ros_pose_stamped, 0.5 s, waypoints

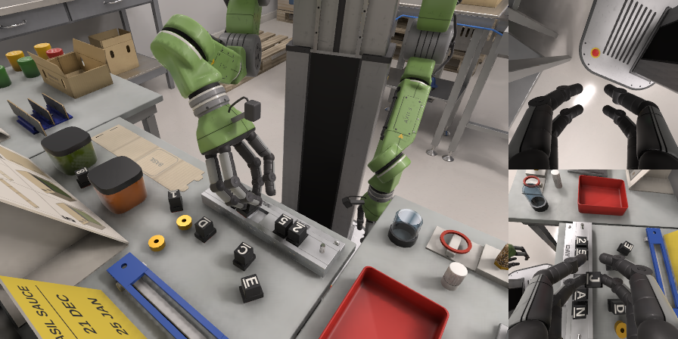R 454 1 947, 24 56 -79, 96 -25 12, 18, tips 18 -17 147, 18 17 146, -18 18 146, -18 -18 147. L 126 194 577, 0 0 -100, -93 -36 0, 30, tips 18 23 147, 18 -23 146, -18 -23 146, -18 23 146. Base. Camera 802 169 1317, -70 -34 -64, -41 91 -3
right_pose: {position: {x: 0.4543, y: 0.0010, z: 0.9467}, orientation: {x: -0.736, y: -0.596, z: -0.286, w: 0.148}}
right_gripper: {position: 0.0177}
right_thumb: {thumb_x: 0.0184, thumb_y: -0.0170, thumb_z: 0.1467}
right_index: {index_x: 0.0184, index_y: 0.0167, index_z: 0.1464}
right_middle: {middle_x: -0.0184, middle_y: 0.0178, middle_z: 0.1463}
right_ring: {ring_x: -0.0184, ring_y: -0.0182, ring_z: 0.1468}
left_pose: {position: {x: 0.1264, y: 0.1943, z: 0.5772}, orientation: {x: 0.826, y: -0.564, z: 0.001, w: 0.000}}
left_gripper: {position: 0.0304}
left_thumb: {thumb_x: 0.0185, thumb_y: 0.0231, thumb_z: 0.1465}
left_index: {index_x: 0.0184, index_y: -0.0232, index_z: 0.1464}
left_middle: {middle_x: -0.0184, middle_y: -0.0232, middle_z: 0.1464}
left_ring: {ring_x: -0.0184, ring_y: 0.0233, ring_z: 0.1465}
base: {forward: 0.0000, left: 0.0000, turn_left: 0.000}

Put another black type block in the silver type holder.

right_pose: {position: {x: 0.4415, y: 0.0061, z: 0.9383}, orientation: {x: -0.736, y: -0.598, z: -0.281, w: 0.146}}
right_gripper: {position: 0.0180}
right_thumb: {thumb_x: 0.0184, thumb_y: -0.0166, thumb_z: 0.1468}
right_index: {index_x: 0.0184, index_y: 0.0170, index_z: 0.1464}
right_middle: {middle_x: -0.0184, middle_y: 0.0098, middle_z: 0.1444}
right_ring: {ring_x: -0.0184, ring_y: -0.0102, ring_z: 0.1447}
left_pose: {position: {x: 0.1263, y: 0.1942, z: 0.5773}, orientation: {x: 0.826, y: -0.564, z: 0.000, w: 0.000}}
left_gripper: {position: 0.0305}
left_thumb: {thumb_x: 0.0184, thumb_y: 0.0234, thumb_z: 0.1469}
left_index: {index_x: 0.0184, index_y: -0.0231, index_z: 0.1471}
left_middle: {middle_x: -0.0184, middle_y: -0.0231, middle_z: 0.1471}
left_ring: {ring_x: -0.0184, ring_y: 0.0231, ring_z: 0.1471}
